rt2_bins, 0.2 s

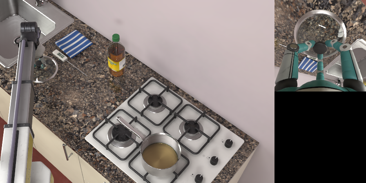R 28 833 118, 0 0 -100, -71 70 0, 33, tips 0 -24 146, 20 12 146, -22 13 146. Camera 418 -491 1686, 5 58 -81, 100 -6 2

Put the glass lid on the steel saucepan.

0 128 128 144 128 128 128 222 128 128 128 128 128 128 128 128 128
